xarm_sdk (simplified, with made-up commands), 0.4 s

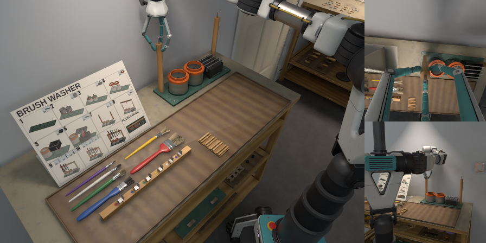R 643 -518 250, -1 0 -100, -93 -37 1, 24, tips 0 -19 200, 16 9 200, -15 9 200. Base. Camera 532 499 851, 0 -70 -72, -100 -2 2
arm.set_servo_cartesian([642.5, -517.7, 249.8, 179.6, 0.0, -68.5])
arm.set_gripper_position(118)
arm.move_thumb(0.0, -19.0, 199.7)
arm.move_index(16.2, 9.1, 199.6)
arm.move_middle(-15.5, 9.2, 199.8)
base.move(0.0, 0.0, 0.0)

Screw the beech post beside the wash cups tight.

arm.set_gripper_position(30)
arm.move_thumb(0.0, -6.4, 195.6)
arm.move_index(0.9, 0.6, 193.8)
arm.move_middle(-0.9, -0.2, 193.8)
base.move(-0.1, 0.2, 0.0)
